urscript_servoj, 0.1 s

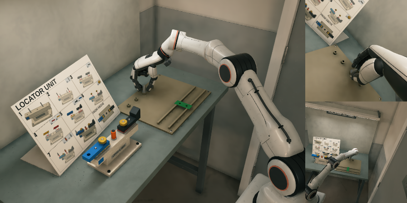R joints 25 54 50 21 64 -86, 834 -214 40, 4 2 -100, 89 45 5, 20, tips 22 45 177, 34 86 179, 9 88 178, -14 57 94, -30 56 84. Torso joints 455. Camera -33 748 882, 52 -62 -58, -76 -65 0
servoj([0.4299, 0.9447, 0.8797, 0.3623, 1.1154, -1.4953])
rq_move(217)
set_thumb([0.022, 0.045, 0.177])
set_index([0.034, 0.086, 0.179])
set_middle([0.009, 0.088, 0.178])
set_ring([-0.014, 0.057, 0.094])
set_little([-0.030, 0.056, 0.084])
set_torso([0.455])

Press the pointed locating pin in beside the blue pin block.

rq_move(234)
set_thumb([0.022, 0.049, 0.177])
set_index([0.034, 0.079, 0.178])
set_middle([0.009, 0.082, 0.178])
set_little([-0.029, 0.056, 0.084])
